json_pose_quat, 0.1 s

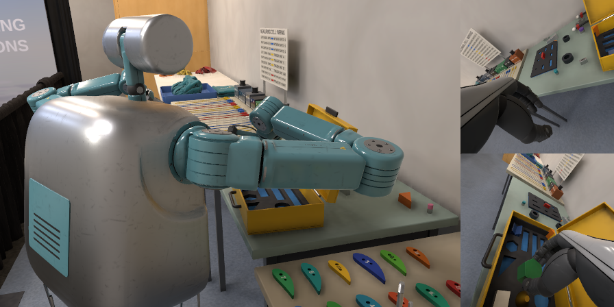R 422 -98 934, -8 6 -99, 90 43 -4, 34, tips 15 22 124, 21 71 126, 4 71 125. L 426 331 984, 0 0 -100, -100 -1 0, 36, tips 15 -21 124, 21 -72 125, 4 -72 125. Base. Camera -363 -716 1347, 69 65 -33, 68 -74 -5
{"right": {"position": [0.422, -0.098, 0.934], "rotation": [0.050, -0.533, -0.845, -0.007], "gripper": 0.034, "thumb": [0.015, 0.022, 0.124], "index": [0.021, 0.071, 0.126], "middle": [0.004, 0.071, 0.125]}, "left": {"position": [0.426, 0.331, 0.984], "rotation": [0.001, -0.709, 0.705, 0.000], "gripper": 0.036, "thumb": [0.015, -0.021, 0.124], "index": [0.021, -0.072, 0.125], "middle": [0.004, -0.072, 0.125]}, "base": [0.000, 0.000, 0.000]}

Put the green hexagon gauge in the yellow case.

{"right": {"position": [0.443, -0.052, 0.918], "rotation": [0.048, -0.547, -0.835, -0.017], "gripper": 0.020, "thumb": [0.017, 0.042, 0.119], "index": [0.020, 0.057, 0.122], "middle": [0.004, 0.064, 0.123]}, "left": {"position": [0.425, 0.332, 0.983], "rotation": [0.000, -0.709, 0.705, -0.001]}}
